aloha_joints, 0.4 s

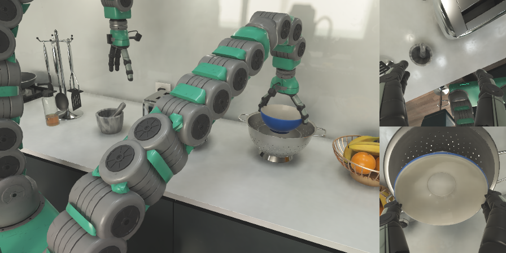R joints 0 20 0 2 1 34 -89, 825 -195 157, 20 2 -98, 0 100 2, 126, tips 0 -82 140, 12 79 142, -12 79 143. L joints 3 3 3 17 -6 33 72, 504 281 267, 0 0 -100, -21 -98 0, 126, tips 0 75 145, 12 -74 147, -12 -74 147. Camera -102 -630 545, 66 62 -41, 69 -72 3
[0.054, 0.058, 0.056, 0.304, -0.112, 0.584, 1.261, 1.00, 0.000, 0.075, 0.145, 0.012, -0.074, 0.147, -0.012, -0.074, 0.147, -0.005, 0.343, -0.007, 0.026, 0.024, 0.600, -1.545, 1.00, 0.000, -0.082, 0.140, 0.012, 0.079, 0.142, -0.012, 0.079, 0.143]

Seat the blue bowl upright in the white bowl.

[0.054, 0.058, 0.056, 0.304, -0.112, 0.584, 1.261, 1.00, 0.000, 0.075, 0.145, 0.012, -0.074, 0.147, -0.012, -0.074, 0.147, -0.005, 0.338, -0.008, 0.042, 0.025, 0.585, -1.544, 1.00, 0.000, -0.051, 0.149, 0.012, 0.051, 0.150, -0.012, 0.049, 0.151]
